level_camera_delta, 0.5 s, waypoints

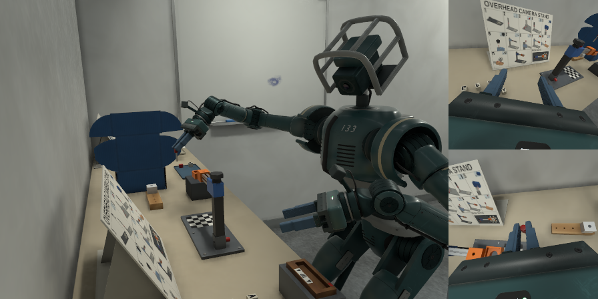R -177 270 1272, -65 64 -41, -51 3 86, 12. L 128 332 756, -93 30 23, 24 0 97, 65. Base. Camera 526, -1 22 98, 100 3 0

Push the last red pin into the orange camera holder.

R581457403498485501488 L500500500 B500500500
